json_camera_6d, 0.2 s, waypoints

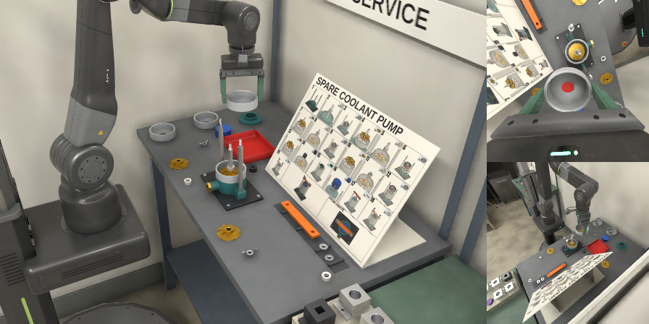R -4 -182 1367, 0 83 55, -99 7 -10, 89. Base. Camera 873, 0 -83 -55
{"arm": {"position": [-0.004, -0.182, 1.367], "rotation": [0.119, 0.550, -0.826, -0.993, 0.067, -0.098], "gripper": 0.089}, "base": [0.000, 0.000, 0.000]}

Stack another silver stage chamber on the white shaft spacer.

{"arm": {"position": [-0.024, -0.147, 1.339], "rotation": [0.119, 0.546, -0.829, -0.993, 0.064, -0.100], "gripper": 0.079}, "base": [0.000, 0.000, 0.000]}
